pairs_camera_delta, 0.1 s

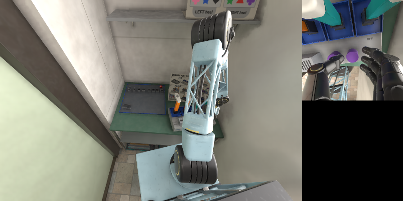R 464 141 945, 1 60 80, 100 7 -6, 50, tips 0 -37 176, 30 35 178, 0 36 178, -30 35 178. Base. Camera 951, 0 -64 -77

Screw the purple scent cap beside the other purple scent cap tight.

position x=+1 y=-1 z=+0 rotation rx=+0.0 ry=-16.2 rz=-19.1 grip=+1 thumb thumb_x=+0 thumb_y=+0 thumb_z=+0 index index_x=+0 index_y=+0 index_z=+0 middle middle_x=+0 middle_y=+0 middle_z=+0 ring ring_x=+0 ring_y=+0 ring_z=+0 | base forward=+0 left=+0 turn_left=+0.0
